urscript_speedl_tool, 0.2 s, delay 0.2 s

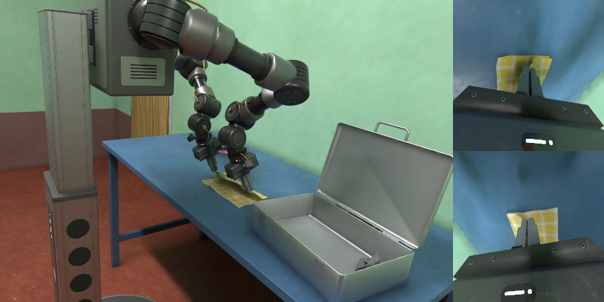R 117 476 1136, 37 92 16, -74 39 -54, 2. L -16 485 1344, 32 92 23, 75 -39 53, 2. Base. Camera 541, 2 29 96, 100 -8 0

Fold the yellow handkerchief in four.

speedl(in_tool([-0.001, 0.064, 0.027, 0.09, -0.01, 0.02]), a=5) # right
rq_move(255) # right
speedl(in_tool([-0.002, -0.056, 0.019, -0.11, 0.02, 0.01]), a=5) # left
rq_move(243) # left
set_base([0.000, 0.000, 0.00])
